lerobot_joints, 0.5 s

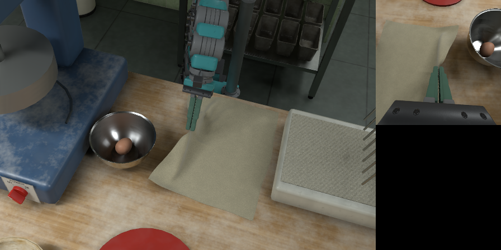R joints -20 5 1 8 -11 33 -166, 594 115 953, 52 1 -86, -1 -100 -1, 2. Torso joints 201. Camera 1329 274 1878, -62 -14 -77, -28 96 5
{"j1.pos": -19.9, "j2.pos": 5.4, "j3.pos": 1.2, "j4.pos": 8.4, "j5.pos": -11.4, "j6.pos": 33.2, "j7.pos": -165.8, "grip.pos": 3, "t1.pos": 200.7}

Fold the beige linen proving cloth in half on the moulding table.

{"j1.pos": -23.0, "j2.pos": 7.9, "j3.pos": -1.2, "j4.pos": 3.3, "j5.pos": -8.5, "j6.pos": 35.9, "j7.pos": -160.1, "grip.pos": 1, "t1.pos": 200.7}
